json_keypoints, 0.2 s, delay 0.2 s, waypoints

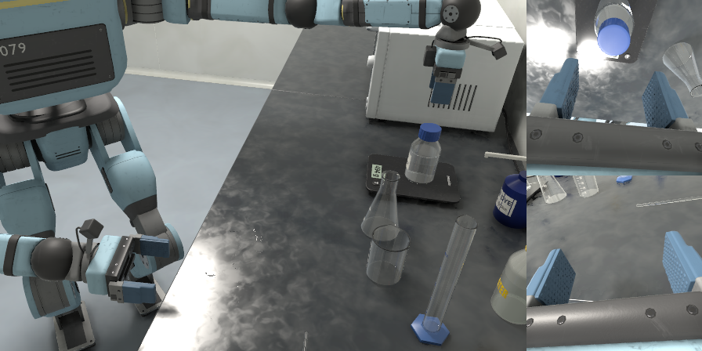R 727 12 90, 57 82 -8, 82 -57 0, 94. L 704 703 253, 0 0 -100, 69 -72 0, 68. Camera 1298 -131 686, -69 44 -58, 53 85 1
{"right": {"points": [658.9, -85.9, 100.2, 680.4, 44.8, 90.1, 773.9, -20.2, 90.1]}, "left": {"points": [703.8, 702.7, 372.8, 734.2, 671.3, 252.7, 673.3, 734.8, 253.0]}}

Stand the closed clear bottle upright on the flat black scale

{"done": true}
